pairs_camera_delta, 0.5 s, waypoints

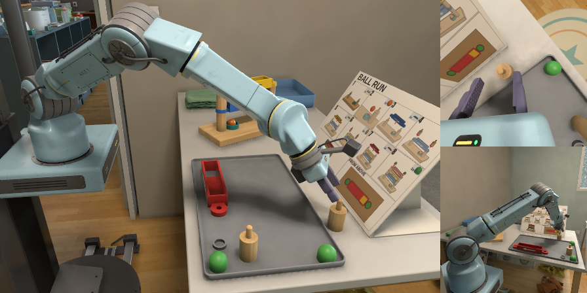R 237 101 690, 58 80 15, -34 41 -85, 54. Base. Camera 496, 0 -90 -44

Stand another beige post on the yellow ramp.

position x=+14 y=+20 z=+5 rotation rx=+0.1 ry=+0.4 rz=-0.3 | base forward=+0 left=+0 turn_left=+0.0
